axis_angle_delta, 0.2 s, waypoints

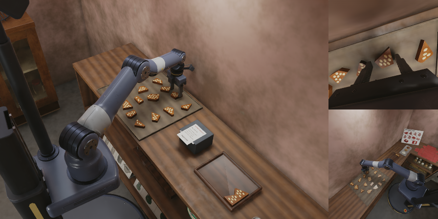R 657 291 43, 0 -1 -100, 10 -99 0, 62. Base. Camera -22 -787 1130, 35 63 -69, 87 -49 0

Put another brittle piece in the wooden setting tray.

position: 0.0 0.0 -1.4
base: 0.0 0.0 0.0
